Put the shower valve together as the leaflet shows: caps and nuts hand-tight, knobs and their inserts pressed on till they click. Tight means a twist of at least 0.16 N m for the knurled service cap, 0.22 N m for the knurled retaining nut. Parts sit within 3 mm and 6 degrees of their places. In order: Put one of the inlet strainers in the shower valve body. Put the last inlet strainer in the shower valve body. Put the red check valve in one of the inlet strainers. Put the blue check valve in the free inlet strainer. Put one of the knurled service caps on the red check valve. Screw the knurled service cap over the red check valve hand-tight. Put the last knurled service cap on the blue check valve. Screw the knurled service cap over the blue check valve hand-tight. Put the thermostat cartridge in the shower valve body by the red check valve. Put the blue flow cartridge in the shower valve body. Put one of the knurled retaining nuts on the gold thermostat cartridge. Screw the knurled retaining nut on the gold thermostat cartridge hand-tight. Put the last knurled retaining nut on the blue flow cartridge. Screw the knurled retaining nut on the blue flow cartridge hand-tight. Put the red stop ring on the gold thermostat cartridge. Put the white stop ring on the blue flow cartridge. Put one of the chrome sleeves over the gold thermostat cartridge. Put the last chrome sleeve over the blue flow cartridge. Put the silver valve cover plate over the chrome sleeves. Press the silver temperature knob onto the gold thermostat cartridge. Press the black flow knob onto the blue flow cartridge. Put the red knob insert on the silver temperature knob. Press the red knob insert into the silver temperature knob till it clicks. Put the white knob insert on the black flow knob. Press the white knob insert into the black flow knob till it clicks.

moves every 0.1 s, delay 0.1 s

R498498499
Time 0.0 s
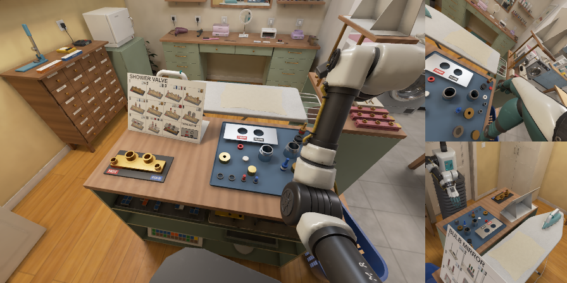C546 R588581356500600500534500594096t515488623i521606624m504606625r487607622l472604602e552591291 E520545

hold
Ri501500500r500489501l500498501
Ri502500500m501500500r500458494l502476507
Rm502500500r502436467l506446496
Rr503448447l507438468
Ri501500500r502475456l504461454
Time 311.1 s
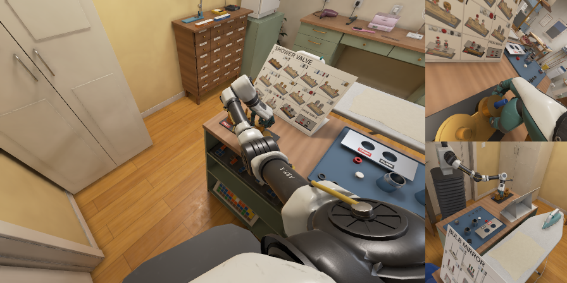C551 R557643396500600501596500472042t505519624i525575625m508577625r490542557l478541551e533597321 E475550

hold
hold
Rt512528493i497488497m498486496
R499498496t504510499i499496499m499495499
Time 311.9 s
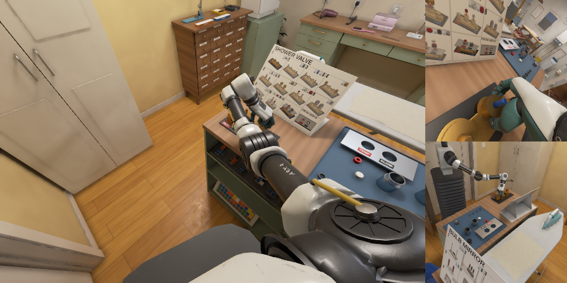C550 R556642396500600501595500470049t506516624i526578625m508580625r489543556l478542551e533596322 E475550

R499479499500487500500t507487500i498514500m499509500r500498507l500499503
R500475499500483500500t507492501i498507500l501498506
R500472499500481500500t505499500r500499502l500499503
R500471498500481500500t503501500m499499500r500500502l500500503
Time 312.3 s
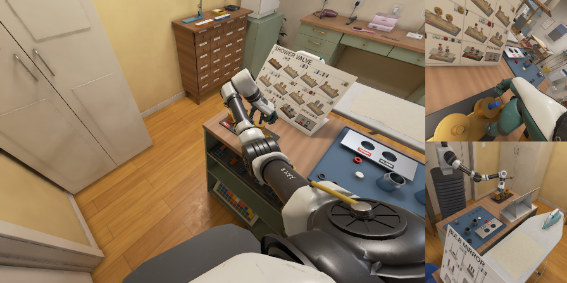C550 R556634396500600501600500491071t513503624i524590625m507589625r490541563l478540556e536601319 E475550

R500472498500481500500t502501500r500500502l500500502
R499474498500482500500r501499503
R499479498500485500500r500500502
R499484498500490499500r500500502l501500501
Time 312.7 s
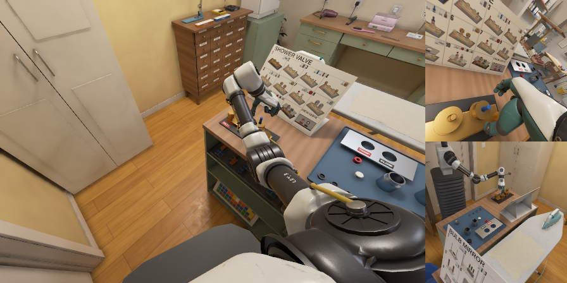C550 R556624396499600501599500515069t514504624i524589625m506589625r490540565l478539558e539604317 E475550

R500491499500495499500r500500501
R500495499500498500500
hold
hold
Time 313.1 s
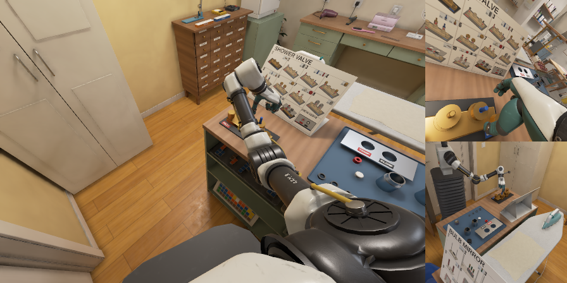C550 R556622396500600500598500519069t515504624i524589625m506589625r490540566l479540559e540604316 E475550

hold
B501500498
B502499490
R499498499 B505497479
B508496467
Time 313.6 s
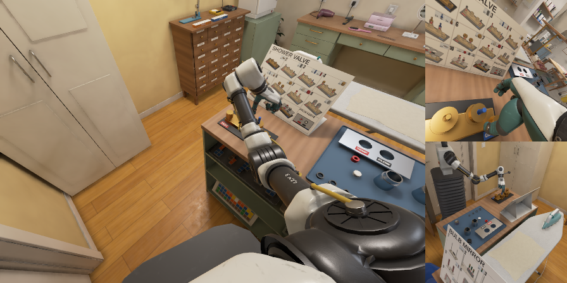C550 R557622396500600501598500519069t515504624i524589625m506589625r490540566l479540559e539604317 E475550

B510495456
B512493447
B514492439
B515492432
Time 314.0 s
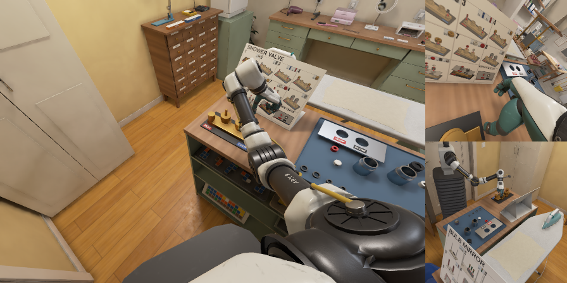C550 R557622396500600500598500519069t515504624i524589625m506589625r490540566l479540559e540604317 E475550

B516491426
B517490422
B518490421
B518490422
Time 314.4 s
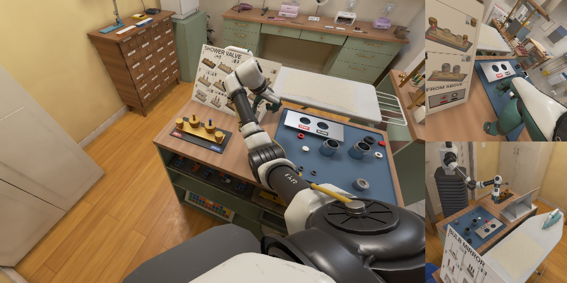C550 R557622396500600500598500519069t515504624i524589625m506589625r490540566l479540559e540604316 E475550

B518490422
B516491427
B515491432
B514492437
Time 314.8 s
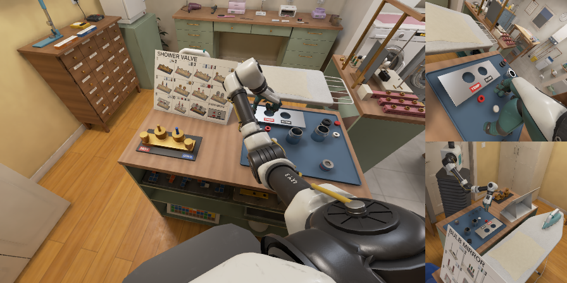C550 R557622396500600500598500519069t515504624i524589625m506589625r490540566l479540559e538604316 E475550

B512493446
B510495455
B508496465
B506497476
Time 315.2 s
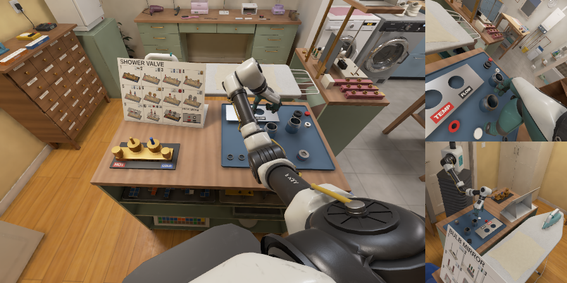C550 R556622395500600500598500519069t515504624i524589625m506589625r490540566l479540559e540604316 E475550

B503498488
hold
hold
R498498499t500502500i500499500m500499500 B500500500
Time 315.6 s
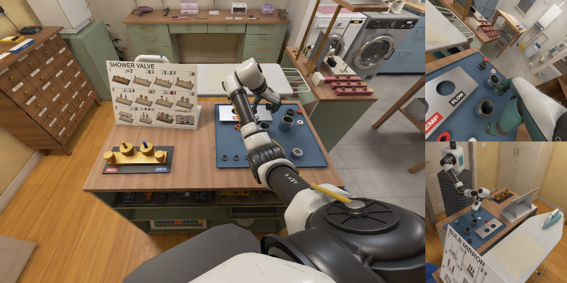C550 R556622396500600500598500519069t515504624i524589625m506589625r490540566l479540559e540604316 E475550

R490498502500501500500t500513500i500488500m500488500
R480498506500502500500
R467498510500503500500t501504500i500499500m500499500
R458499512500504500500t501513498i499494499m500495498r500500498l500500499
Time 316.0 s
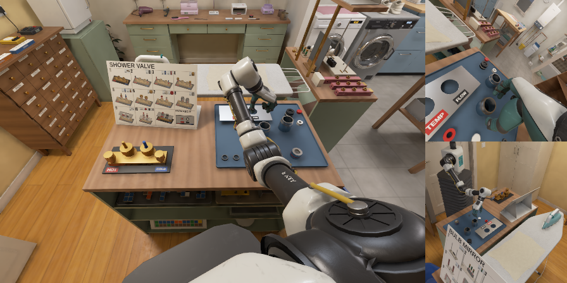C550 R550622398500600500599500517049t515515624i524579625m506579626r490540566l479540559e533601318 E475550

R454502513500504500500t500501500i500498500m500497499r499500500l500500501
R456507512500504499500t501513498i499490499m500489498r500500498l500500499
R469520508t500497501i500499500m500499501r500500501l500500501
R483531504501502500500
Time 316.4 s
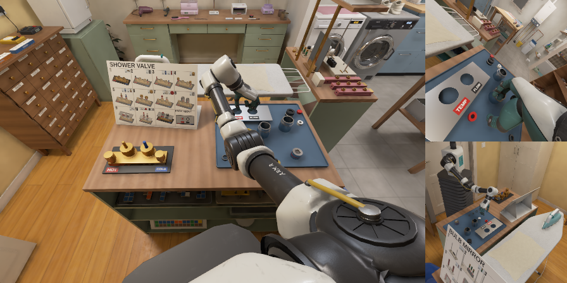C550 R534626403501600500599499512035t516523623i523574625m506573624r490540565l478540559e521593322 E475550

R495539501
R499537499
R500531498
R499521498t500499500
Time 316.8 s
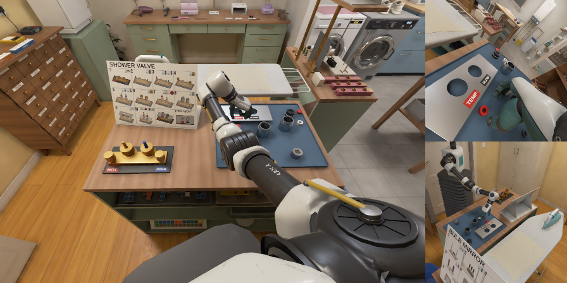C550 R532641404500600500599500511043t515518624i523576625m506576625r490540566l478539560e520594321 E475550

R499511499
hold
R500499498
R500498498
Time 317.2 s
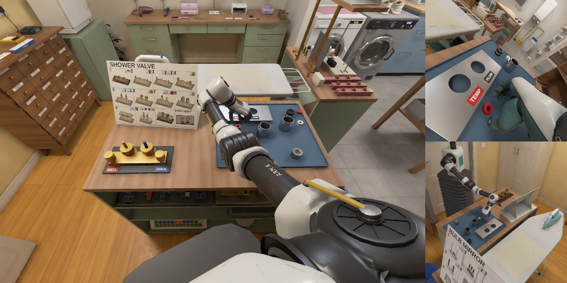C550 R532644404500600500599500511044t515517624i523576625m506576625r490540566l478539560e520595320 E475550

hold
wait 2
R500508497
R500518496499500500500
R500522496
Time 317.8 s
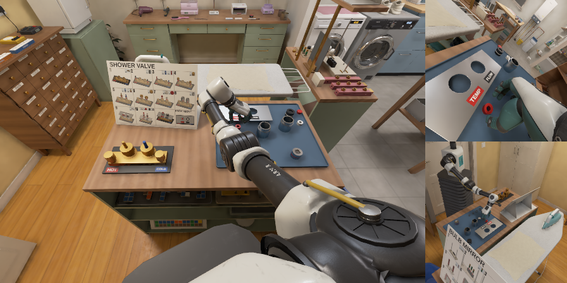C550 R533648403500600500599500511044t515517624i523576625m506576625r490540566l478539560e519595320 E475550

R500516497
R500509498
hold
hold
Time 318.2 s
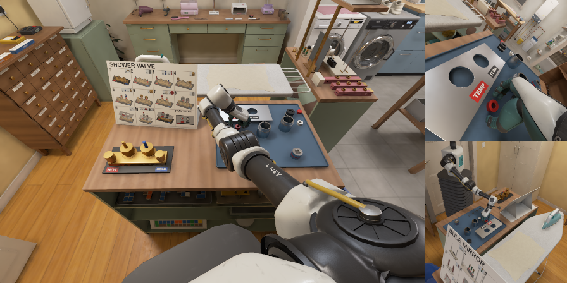C550 R533653403500600499599500511044t515517624i523576625m506576625r490540566l478539560e519594321 E475550

Rt500505500i500496500m500495500
hold
Rt500505500i500496500m500495500
Rt500504500i500496500m500495500
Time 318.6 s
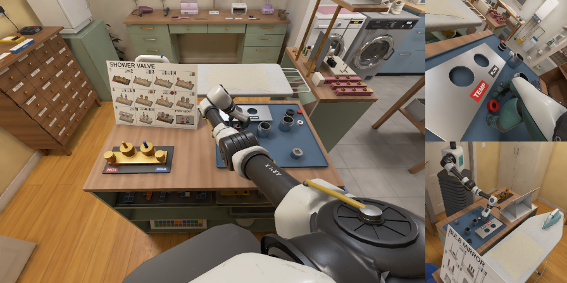C550 R533653403500600499599500511036t515521624i523573625m506572625r490540566l478539560e519594321 E475550

Rt500504500m500495500
Rt500504500i500496500m500495500
Rt500504500i500496500m500495500
Rt500505500m500495500
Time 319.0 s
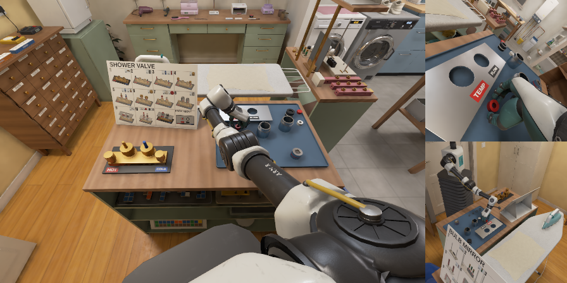C550 R533653403500600499599500511027t515526625i523568625m506566625r490540566l478539560e519594321 E475550

Rt500505500i500496500m500495500
Rt499500500m500500499
Ri500496500
Rt500508498i500499500m500495498
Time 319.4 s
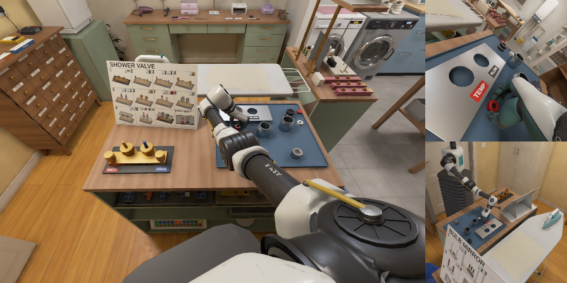C550 R533653403500600499599500511024t515526625i523565625m506565626r490540566l478539560e519594321 E475550

Rt501516496i500497499m500492498r500500497l501500498
Rt502516496
Ri499496499r500500497l501500497
Ri499495498m499492497r500500497l501500497
